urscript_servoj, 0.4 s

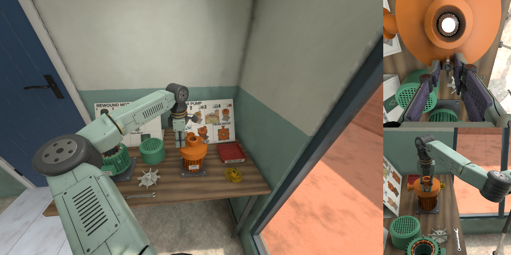R joints -45 105 79 96 73 99 40, 731 -49 188, 0 0 -100, -100 8 0, 22. Torso joints 611. Base. Camera 243 -16 599, 82 -15 -56, -18 -98 0
servoj([-0.7809, 1.8370, 1.3834, 1.6787, 1.2827, 1.7223, 0.7012])
rq_move(207)
set_torso([0.611])
set_base([0.000, 0.000, 0.0000])

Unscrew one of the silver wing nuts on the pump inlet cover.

servoj([-0.7920, 1.8968, 1.4329, 1.6773, 1.2294, 1.6680, 0.0754])
rq_move(255)
set_base([0.000, 0.000, 0.0001])
